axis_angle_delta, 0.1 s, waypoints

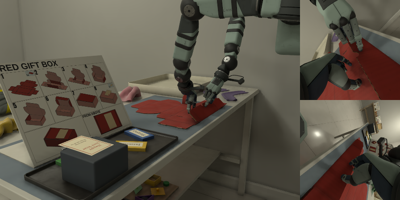R 398 -51 825, 34 -8 -94, 3 100 -7, 21, tips 13 22 104, 11 75 106, 5 37 62, -8 33 56. L 464 2 794, 1 -2 -100, -13 99 -2, 31, tips 13 -9 103, 14 -68 105, 5 -36 62, -9 -34 55. Base. Camera -48 1101 1123, 54 -81 -23, -83 -56 1

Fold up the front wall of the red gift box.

right position: -2.7 0.1 0.9; rotation: -0.71 0.21 -0.68 0.7; gripper: 2.0; thumb: 0.0 0.0 0.0; index: 0.0 -0.3 0.1; middle: 0.0 0.1 0.1; ring: 0.0 0.0 0.0
left position: 0.0 0.9 -1.6; rotation: 0.68 0.15 0.71 1.5; gripper: 2.7; thumb: 0.1 -0.2 0.1; index: 0.0 0.4 0.0; middle: 0.0 0.0 0.0; ring: 0.0 0.0 0.0
base: 0.0 0.0 -0.1
